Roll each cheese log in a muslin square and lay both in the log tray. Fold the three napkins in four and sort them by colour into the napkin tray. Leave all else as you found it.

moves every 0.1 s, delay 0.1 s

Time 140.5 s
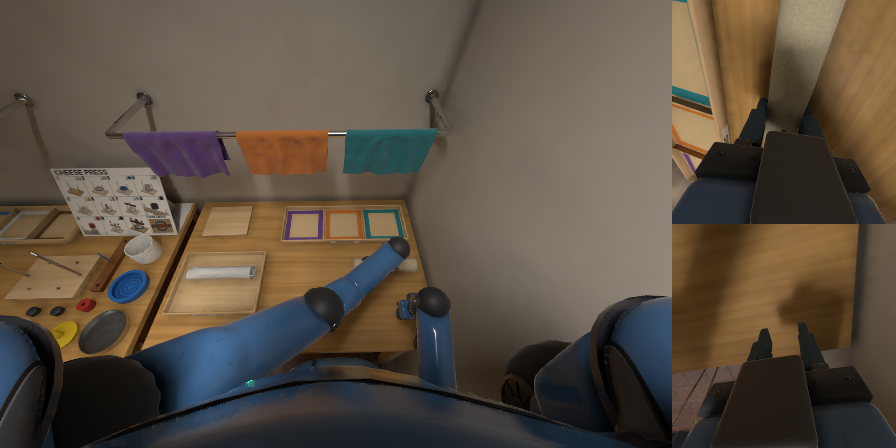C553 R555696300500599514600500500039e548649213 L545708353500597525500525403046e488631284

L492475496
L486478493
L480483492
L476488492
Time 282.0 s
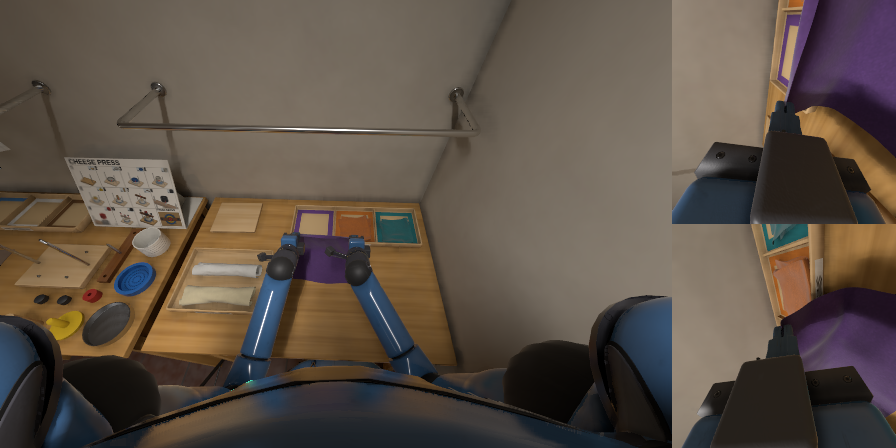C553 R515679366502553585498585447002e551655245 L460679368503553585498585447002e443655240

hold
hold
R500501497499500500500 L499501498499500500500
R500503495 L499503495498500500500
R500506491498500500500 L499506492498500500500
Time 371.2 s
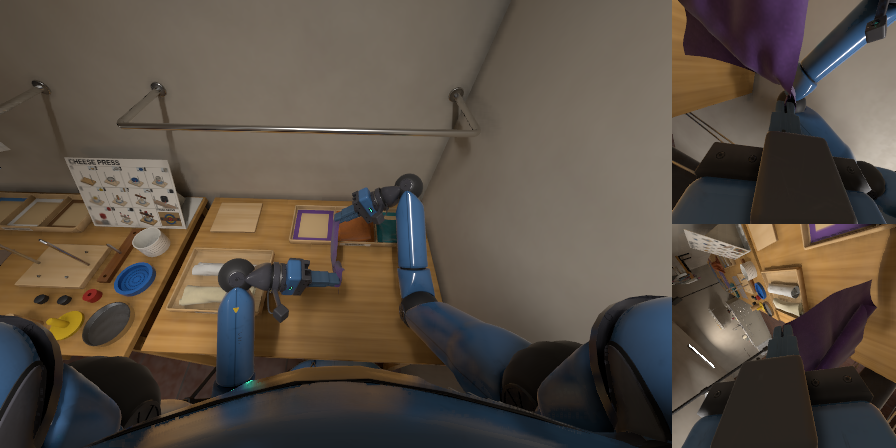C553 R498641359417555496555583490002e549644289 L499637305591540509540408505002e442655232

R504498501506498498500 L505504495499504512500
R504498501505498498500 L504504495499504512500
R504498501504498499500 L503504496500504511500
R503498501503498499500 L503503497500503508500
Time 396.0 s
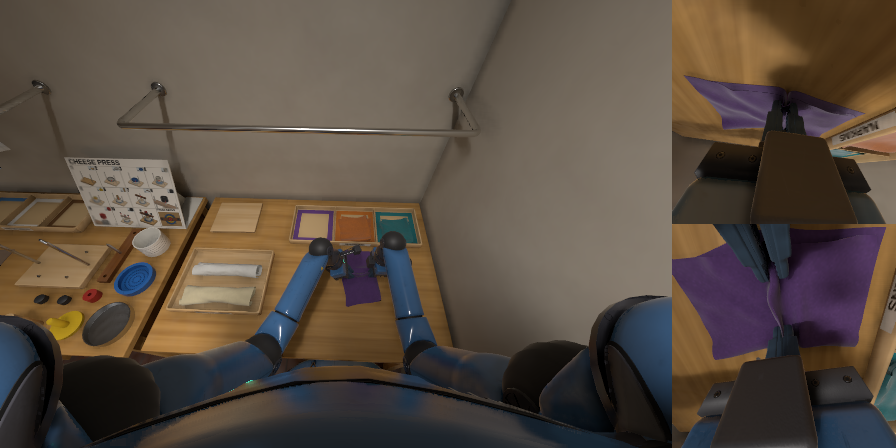C553 R532708340484599499494500600003e549654262 L512706340545589504495499600010e453652265

L500499497
hold
L500501499
L500503499
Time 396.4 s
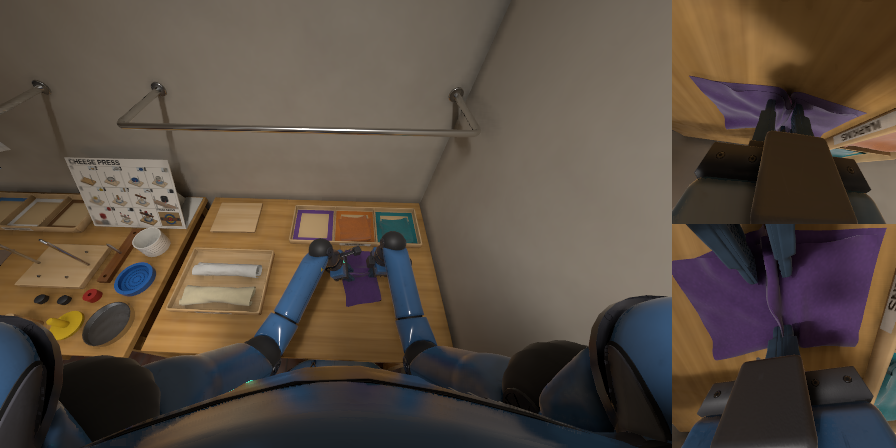C553 R532708340484599499494500600003e549654262 L512706339545589504495499600025e453652264

L500505499
hold
hold
L500503500500500500492
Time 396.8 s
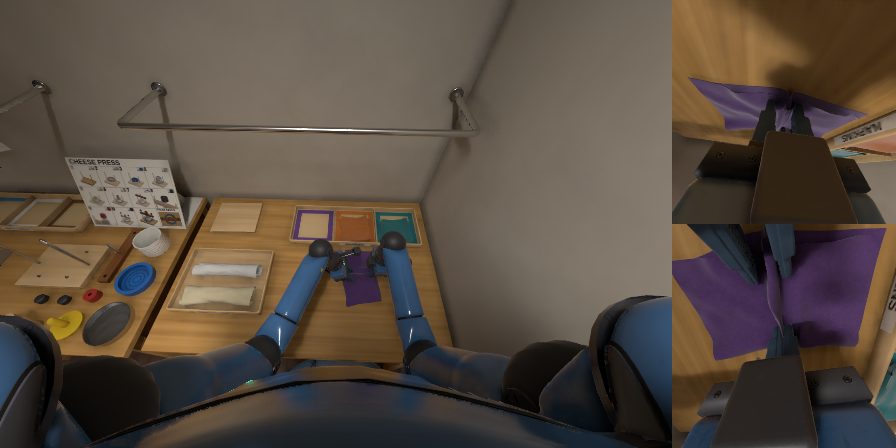C553 R532708340484599499494500600003e549654262 L512707339545589504495499600025e453652264

hold
L500503500499500500492
hold
L500504500500500500497
hold
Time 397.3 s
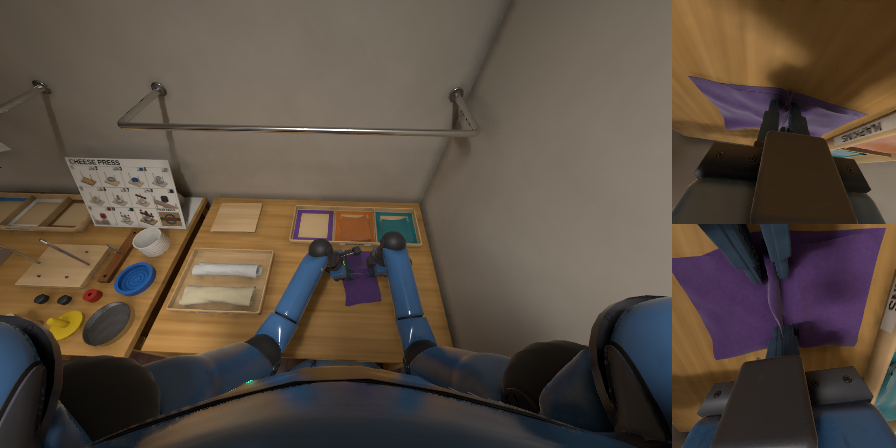C553 R532708340484599499494500600003e549654262 L513707339546589503495499600017e453652265

hold
hold
L500503500500500500494
L500503501
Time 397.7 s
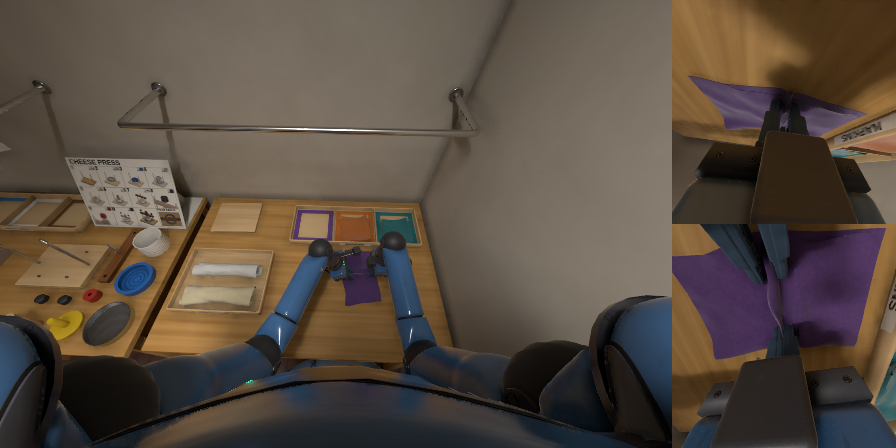C553 R532708340484599499494500600003e549654262 L513707339546589504495499600009e453652265

L500503501500500501495
L500503502
hold
L500503502
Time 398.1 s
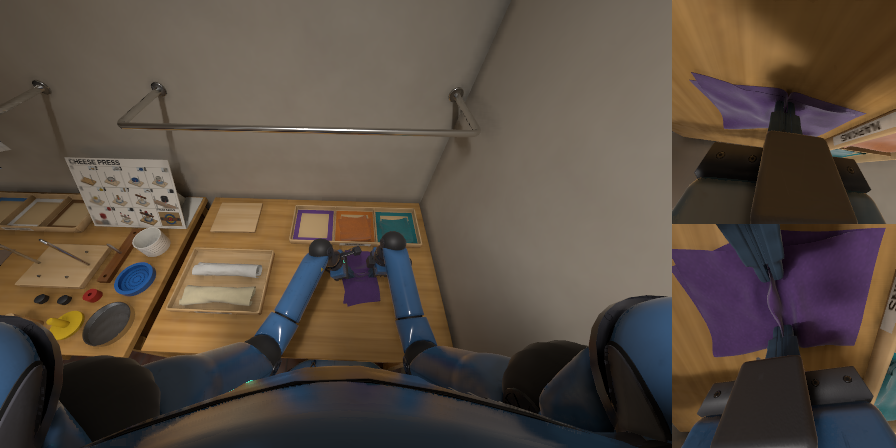C553 R532708340484599499494500600003e549654262 L513707340545589504495498600003e453652265

hold
hold
L500502501
L500500501
hold
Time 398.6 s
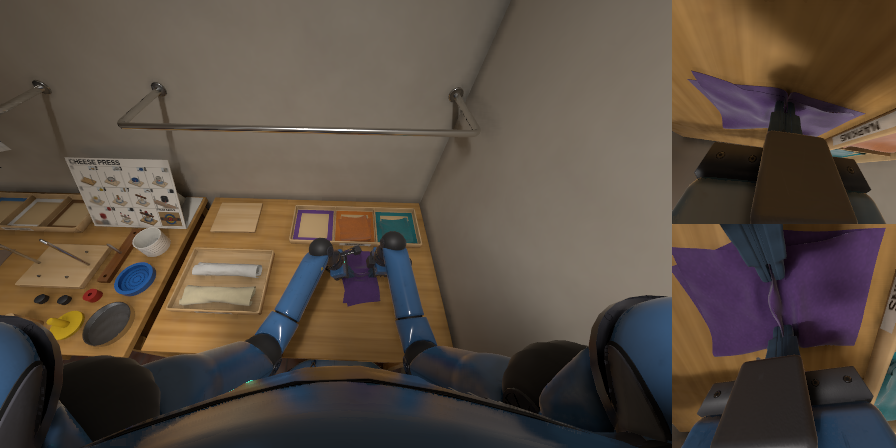C553 R532708340484599499494500600003e549654262 L513707340545589504495499600003e453652265

hold
L500499500
hold
R500498500 L500498500
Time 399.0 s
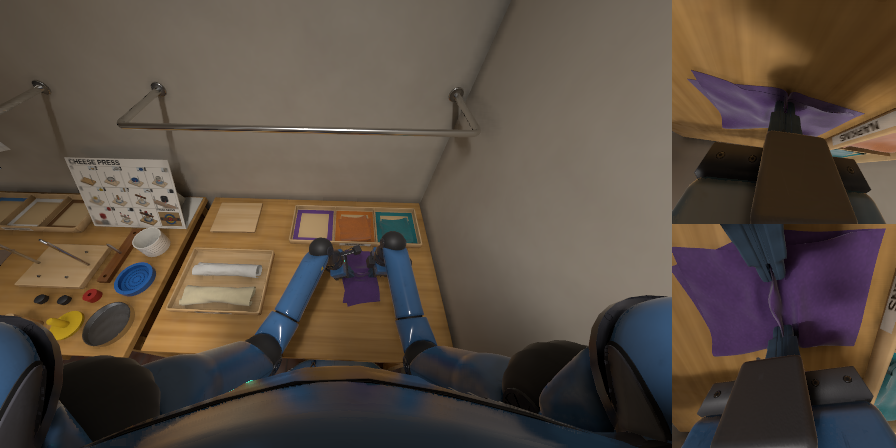C553 R532708340484599499494500600003e549654262 L513706340545589504495499600003e453652265

R500495500 L500496500
R500491500 L500493500
R500488500 L500489500
R500487500 L500487500
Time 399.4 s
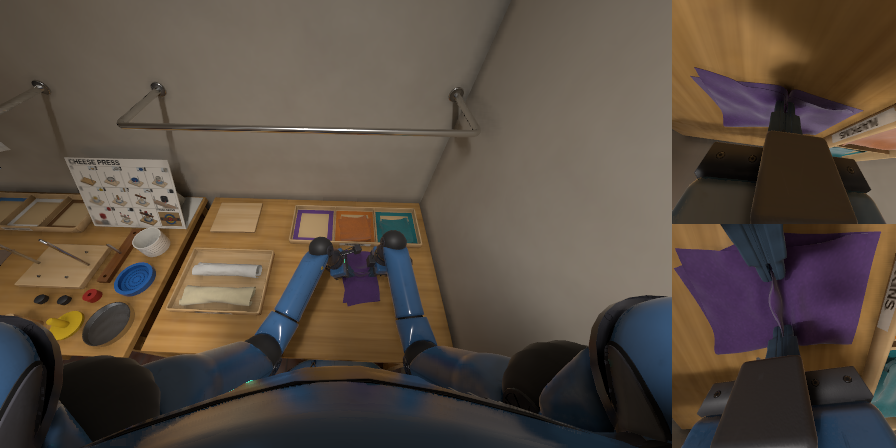C553 R532705340484599499494500600002e549654262 L512704340545589504495499600003e453652265

R500487500 L500487499
R500487500 L500487499
R500487500 L500487500
R500489499 L500489501
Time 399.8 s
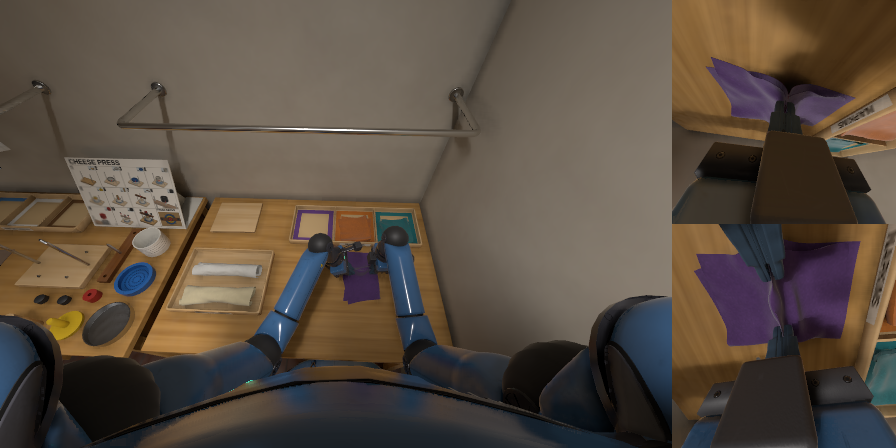C553 R532699340484599499494500600003e549653263 L512698340545589504495498600003e453652265

R500493499 L500492500
R500496500 L500496500
hold
hold
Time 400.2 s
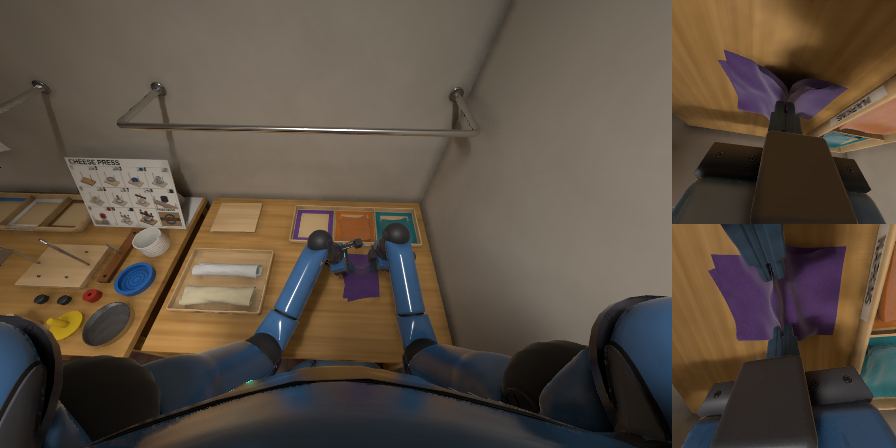C553 R532696340484599499494500600003e549653263 L512696340545589504495498600003e453651266

R500497500 L500497499
R499492500501500500500 L499493499501500500500
R498486500503500500500 L498486500503500500500
R497481500505500501500 L497480501505500500500
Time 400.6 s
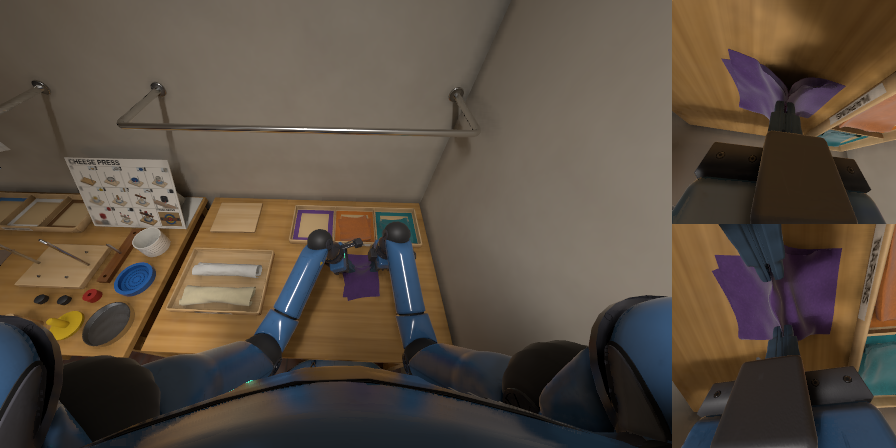C553 R532694340484599500494499600003e549653262 L512693340545589505495497600003e453652265

R496474502507500501500 L496474502506500500500
R494470504508501500500 L494470503507501500500
R490469506509501500500 L490469505509501501500
R486471508510501501500 L487471508511501501500
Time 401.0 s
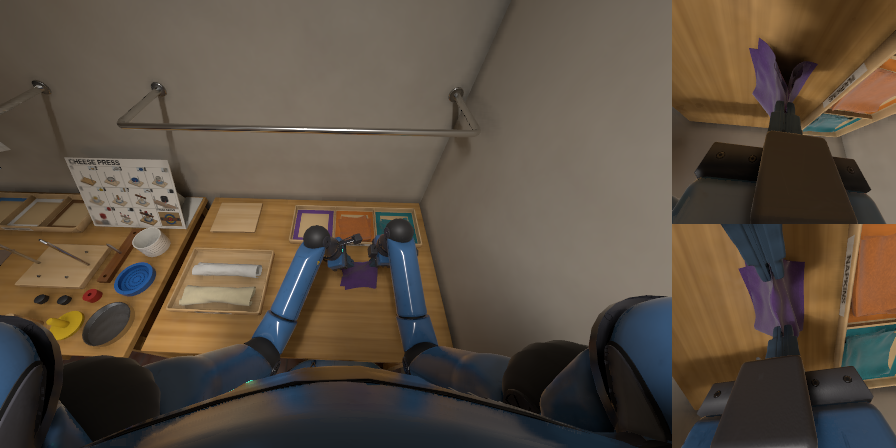C553 R530683342484598511495488599003e549654261 L510681341545588514495487599003e452652263

R482476511512501501500 L482476511512501500500
R477481513513501501500 L477482513512501500500
R474486514512501500500 L474487515512501501500
R472489516511501500500 L473489516511502501500
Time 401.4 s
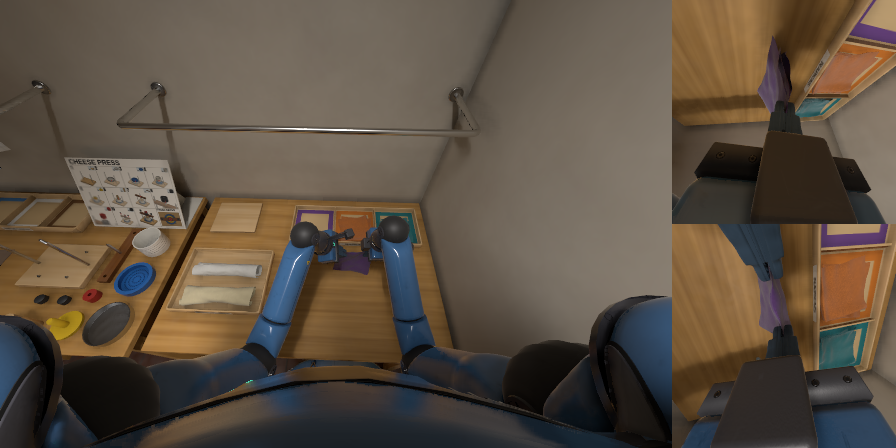C553 R521673347483594529497470595003e547654261 L501672346545585529497469595003e449653260

R472491517510501501500 L472491517510502500500
R472493518510501501500 L472493518510501500500
R472494519510501500500 L472494519509501500500
R473495519509501500500 L473494520509501500500
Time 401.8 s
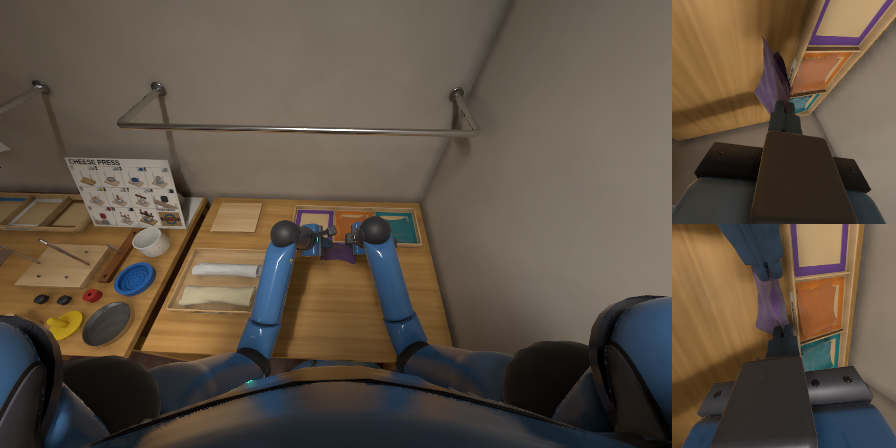C553 R509669354484589543499456590003e543653263 L489668354546579540499455589003e446653259

R474495521509501501500 L474495523509501500500
R476496523509501501500 L476496524508501501500
R479497525508501500500 L479497527508500501500
R482498528507501500500 L482499529508500500500
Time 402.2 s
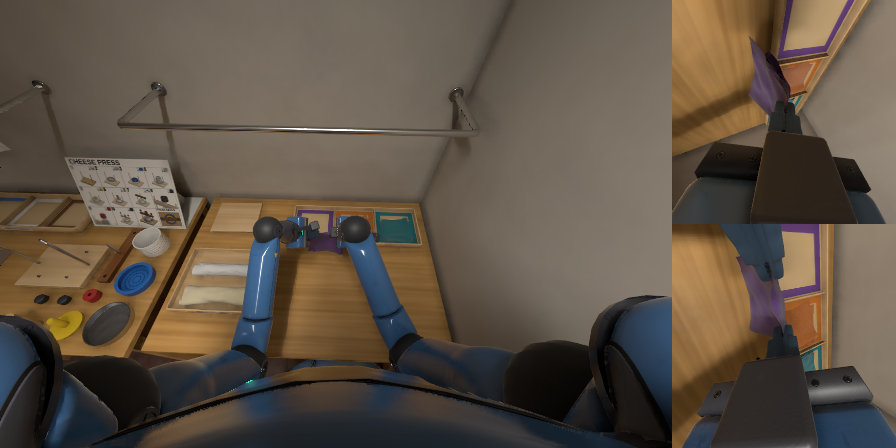C553 R498668364485583554500445584003e539651268 L478666364546574549501444583003e445653263

R484499530507501500500 L485499530506501500500
R487499531506501500500 L487499531505501500500
R489499531505501500500 L488500531505500500500
R490500531504501500500 L488500531505500500500
